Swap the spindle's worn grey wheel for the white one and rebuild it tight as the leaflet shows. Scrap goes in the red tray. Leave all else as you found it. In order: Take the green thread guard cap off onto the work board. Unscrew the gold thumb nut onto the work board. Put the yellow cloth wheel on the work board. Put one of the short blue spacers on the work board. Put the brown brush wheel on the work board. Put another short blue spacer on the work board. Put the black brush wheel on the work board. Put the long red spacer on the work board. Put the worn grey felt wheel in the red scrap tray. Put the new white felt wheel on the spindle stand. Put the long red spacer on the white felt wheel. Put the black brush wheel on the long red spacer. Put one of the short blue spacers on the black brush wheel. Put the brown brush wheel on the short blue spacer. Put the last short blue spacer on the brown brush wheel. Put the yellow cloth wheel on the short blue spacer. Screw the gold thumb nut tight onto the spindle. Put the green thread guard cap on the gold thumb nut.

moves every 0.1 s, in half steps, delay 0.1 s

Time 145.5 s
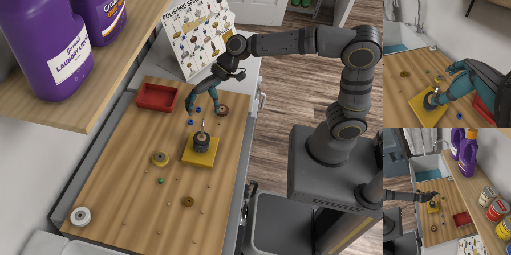C550 R512676408503591459400499491070t513498605i520581606m505580606e607615407

R501500498
hold
hold
R499520502
R499544502
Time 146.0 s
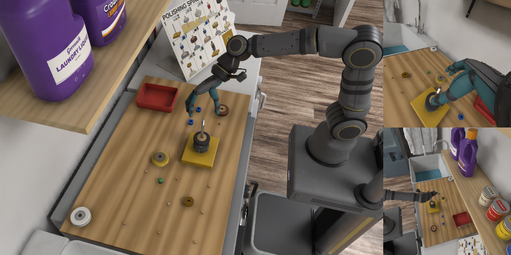C550 R513676407503591458400499491070t513498605i520581606m505580606e608615407

R500582500
R501610498
R503626499
R504626502e446518502
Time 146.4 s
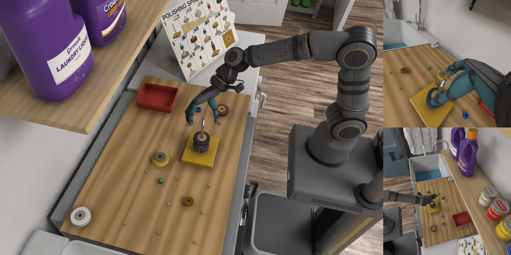C550 R512689407503591458400499491070t513498605i520581606m505580606e605615407

R504606502
R501580503
R501550503
hold
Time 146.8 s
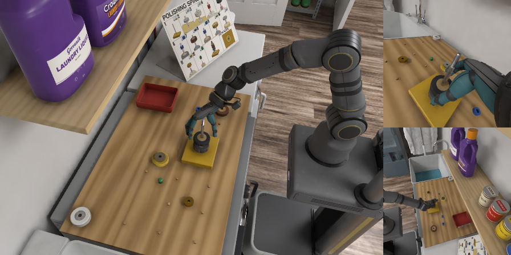C550 R513705407503591458400499491070t513498605i520581606m505580606e597618408

hold
hold
hold
Rt500502500i500499500m501498500
Rt500507500i500493500m501492500
